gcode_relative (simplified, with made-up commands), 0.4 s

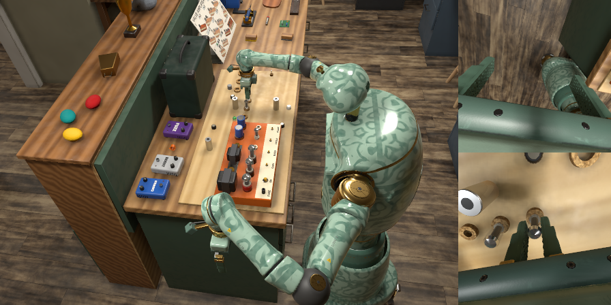R 521 -544 857, 0 0 -100, -2 -100 0, 19. L 440 399 1043, 0 0 -100, 0 -100 0, 110. Base. Camera 245 950 2079, 18 -66 -73, -98 -18 -8

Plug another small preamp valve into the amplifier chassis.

T1 G91 G1 X-2.8 Y8.1 Z46.6 A0.0 B0.1 C0.5 S8.9
